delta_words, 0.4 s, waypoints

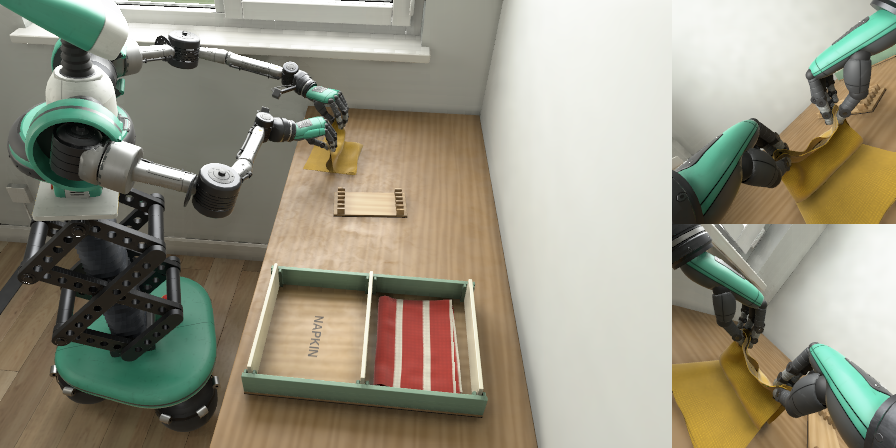R -16 887 1370, 53 83 19, 78 -56 27, 0, tips 16 36 124, 22 49 125, 5 47 125, -13 47 122, -27 49 110. L 10 888 1477, 46 83 -33, -67 56 48, 0, tips 16 -48 121, 21 -58 126, 3 -55 125, -13 -50 121, -28 -51 109. Base. Camera 975, 0 66 75, 100 0 0

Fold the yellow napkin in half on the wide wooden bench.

R right 17 up 26 near 3 ccw 1t505538479i496476488m500489493r500500500l500500500 L right 17 up 26 near 4 ccw 3t505471482i499525489m502511494r500500500l500500500 B500500500
